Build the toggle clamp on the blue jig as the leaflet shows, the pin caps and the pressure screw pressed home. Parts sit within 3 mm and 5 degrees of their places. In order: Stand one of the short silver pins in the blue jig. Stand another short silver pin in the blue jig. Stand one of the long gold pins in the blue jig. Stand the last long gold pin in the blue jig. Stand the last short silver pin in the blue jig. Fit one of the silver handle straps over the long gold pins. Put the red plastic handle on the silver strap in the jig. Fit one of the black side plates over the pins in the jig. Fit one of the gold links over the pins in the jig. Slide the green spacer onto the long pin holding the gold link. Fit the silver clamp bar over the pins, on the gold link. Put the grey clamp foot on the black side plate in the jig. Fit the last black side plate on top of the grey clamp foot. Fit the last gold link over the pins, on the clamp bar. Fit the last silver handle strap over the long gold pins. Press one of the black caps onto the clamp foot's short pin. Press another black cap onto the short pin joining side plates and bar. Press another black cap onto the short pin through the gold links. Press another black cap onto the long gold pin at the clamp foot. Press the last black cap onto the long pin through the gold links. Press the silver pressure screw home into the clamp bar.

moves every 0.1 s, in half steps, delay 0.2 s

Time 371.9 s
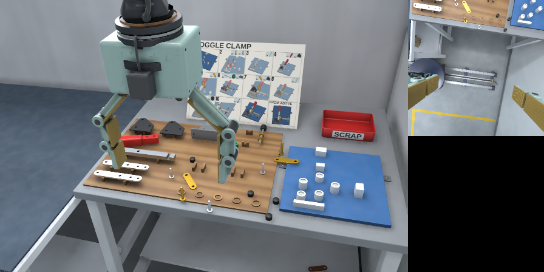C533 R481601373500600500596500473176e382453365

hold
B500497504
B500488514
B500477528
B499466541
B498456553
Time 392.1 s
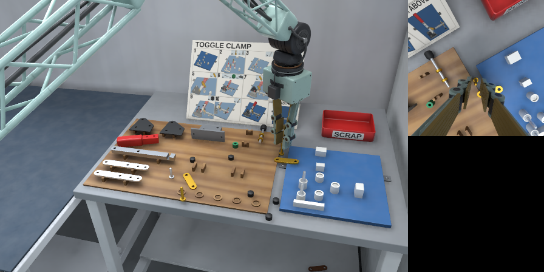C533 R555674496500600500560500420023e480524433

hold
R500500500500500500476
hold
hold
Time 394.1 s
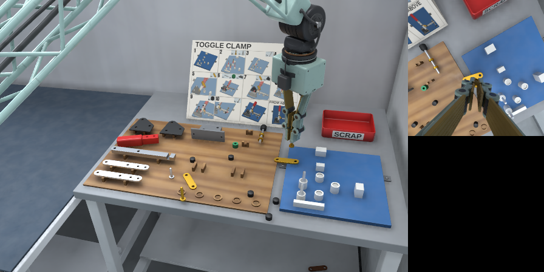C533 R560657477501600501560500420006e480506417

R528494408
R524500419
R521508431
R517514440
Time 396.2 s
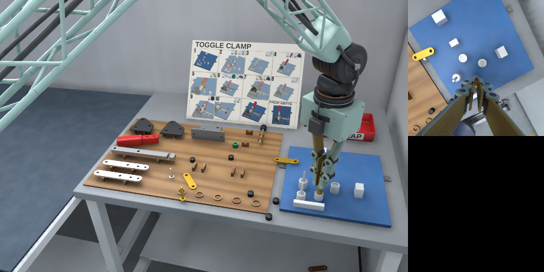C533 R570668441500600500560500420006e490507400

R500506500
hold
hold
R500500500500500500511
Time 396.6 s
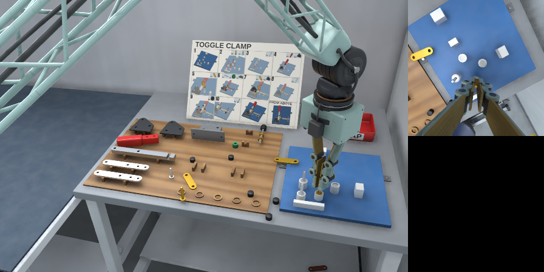C533 R570669441500600500560500420006e490508401

hold
hold
hold
R500498500
R500486500
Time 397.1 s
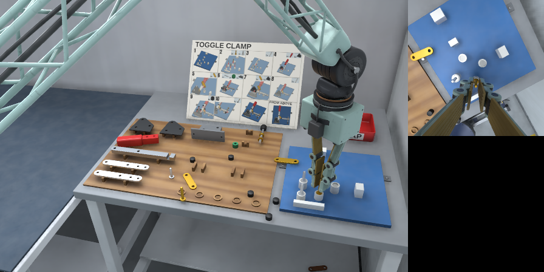C533 R570669440500600500560500420017e490508401

R500472500
R497462499
R491462500500500500506
R474470502
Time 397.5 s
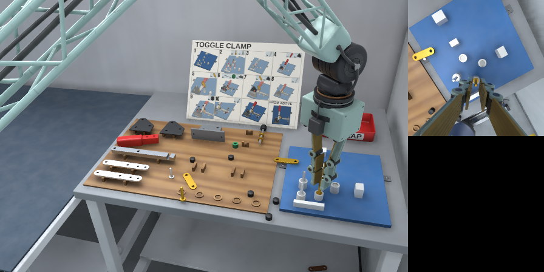C533 R570665441500600500560500420017e488504400

R454478503
R428486504
R411492504
R399498504
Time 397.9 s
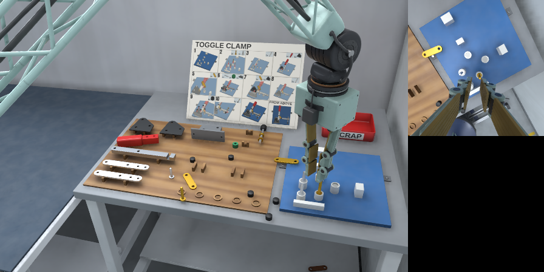C533 R563659441501600500560500420023e481496399

R397502504
R398504506
R397504504
R397504504
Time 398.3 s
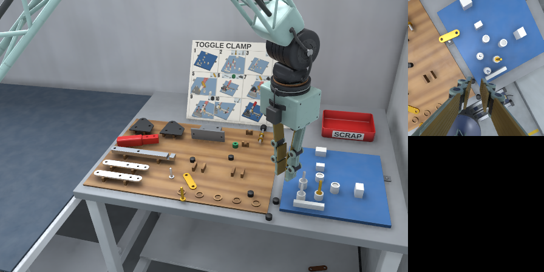C533 R541659442502600501560499420023e470486402

R397504504
R397504504
R398506506
R398506506
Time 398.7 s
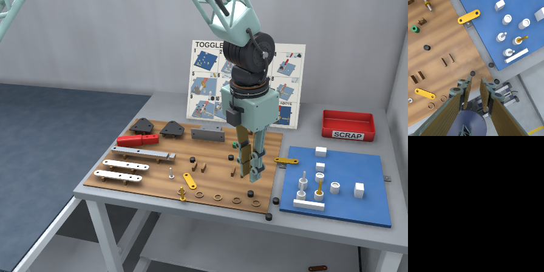C533 R518660444502600500560499420023e459478404

R399506504
R406504504
R415508504
R428510503
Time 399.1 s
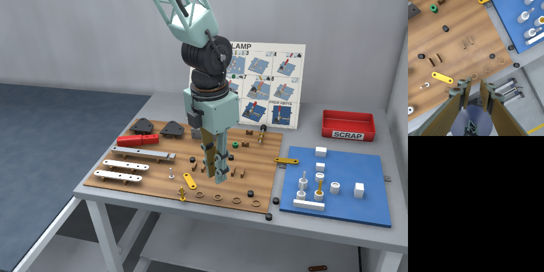C533 R495661445502600500560499420023e448473408

R438510502
R453512504
R463514503500500504500
R479514502
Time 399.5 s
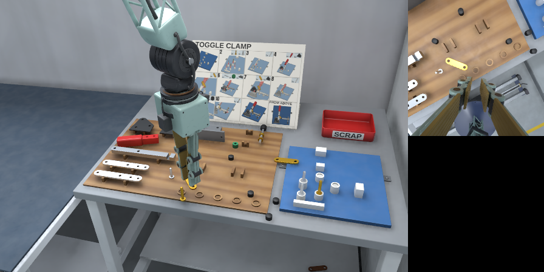C533 R480663446502600500560499420023e442471412

R489512501
hold
R500502500
hold
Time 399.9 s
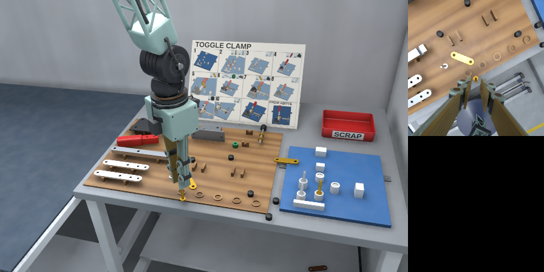C533 R475666446501600500559500420023e443473414

hold
R500512500
R500524500
R500532500
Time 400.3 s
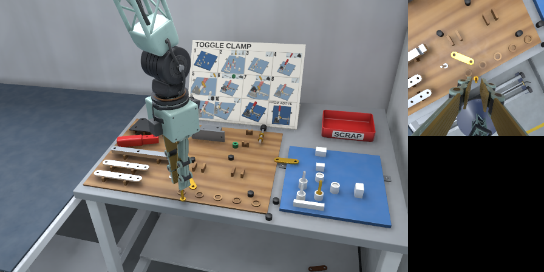C533 R476666446500600500560500420023e443473414

R499532498
R500524500
R500516500
hold
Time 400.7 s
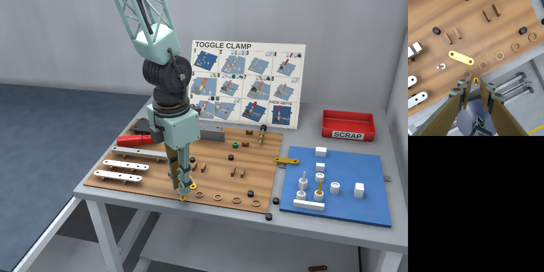C533 R475673446500600500560500420023e447478418

R500502500
hold
R500500500500500500476
hold
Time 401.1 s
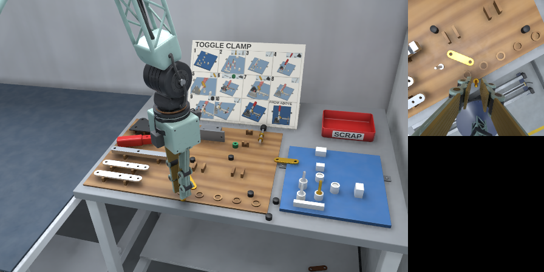C533 R475674446500600500560500420023e448478418

hold
hold
hold
hold
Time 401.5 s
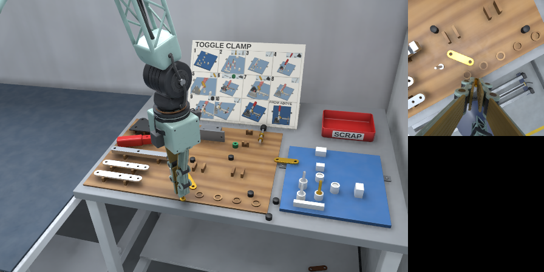C533 R475674446500600500560500420006e448478418

R501492502
R503478501
R507466501
R519460502
R536460504
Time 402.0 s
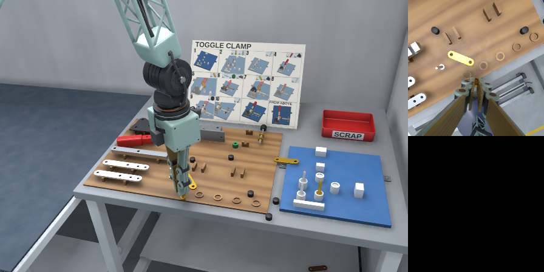C533 R476671446500600500560500420006e446476416

R550466506
R570474510
R587478513
R597484514
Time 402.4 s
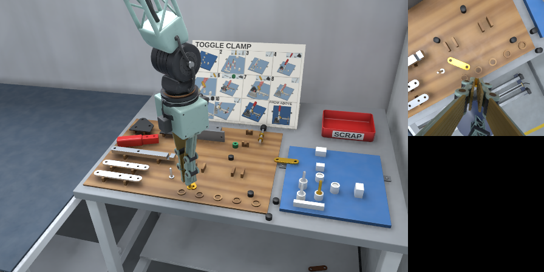C533 R485663447500600500560500420006e447473411

R601488514
R606490514
R606490514
R606492514
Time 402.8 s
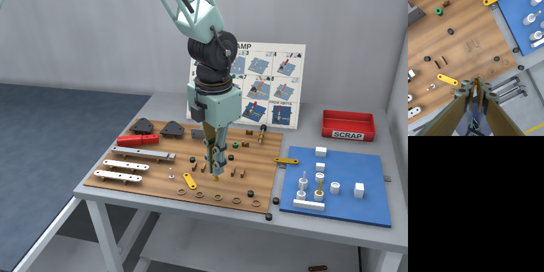C533 R506659450498600500560501420006e457479408

R606492514
R606492516
R606490516
R604490515
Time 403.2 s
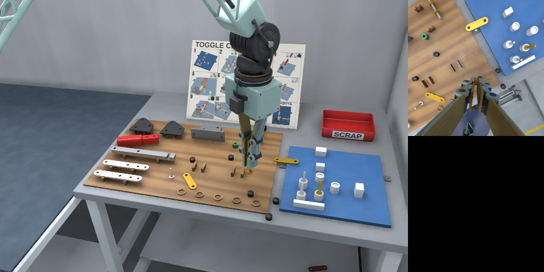C533 R530657453498600500560501420006e467487408

R601492514
R597496514
R589500512
R577508511
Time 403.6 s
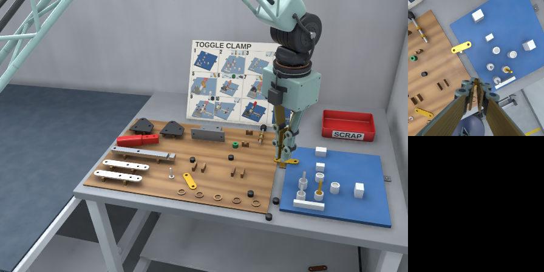C533 R553654456498600499560501420006e478497408

R565516510
R555524511
R544530507
R532536506
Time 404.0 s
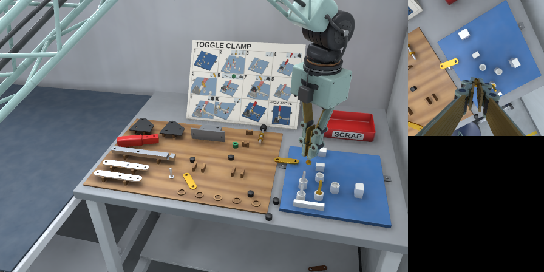C533 R569656458498600500560501420006e486508409

R520540504
R510534502
R503522501
R500510500
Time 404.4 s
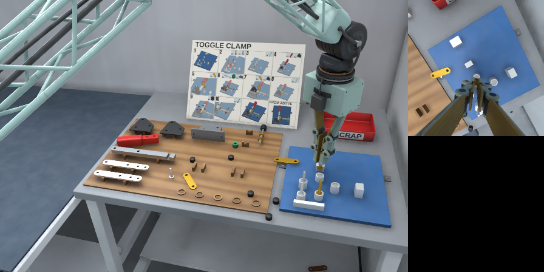C533 R576664459499600500560500420006e491516410

hold
R498502501
hold
R500500500
